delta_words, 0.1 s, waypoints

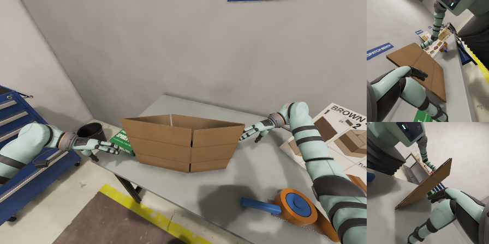R 293 418 361, -37 93 -5, -92 -38 -13, 81, tips 13 -10 103, 18 89 104, 3 89 105. L -304 419 277, 37 93 5, -92 37 -13, 81, tips 12 11 103, 18 -89 104, 4 -90 105. Base. Head 0 33. Camera 564, 0 66 75, 100 0 0

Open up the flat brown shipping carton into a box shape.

R left 1 near 4 tipaway 0t500500500i500499500m500500500 L right 1 away 4 cw 1t500500500i500500500 B500500500 E501500
